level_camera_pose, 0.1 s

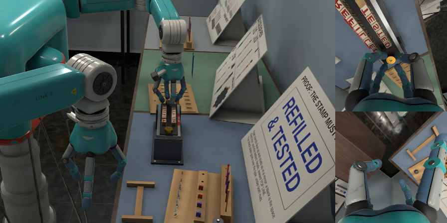R -120 499 618, 0 100 0, 100 0 0, 57, tips 0 -35 123, 96 0 109, 0 35 123, -95 0 110. L 31 565 1088, 0 100 0, -97 0 -24, 27, tips 0 20 124, 20 0 123, 0 -20 124, -20 0 124. Base. Camera 678, 2 49 87, 100 -5 0
R470625405500600500600500500057t500500500i500500500m500500500r500500500 L508641522500600500403500476027t500500500i500500500m500500500r500500500 B500500500

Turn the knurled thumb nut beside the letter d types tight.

Rr498500498 L508641522500600500427500431027r501500500
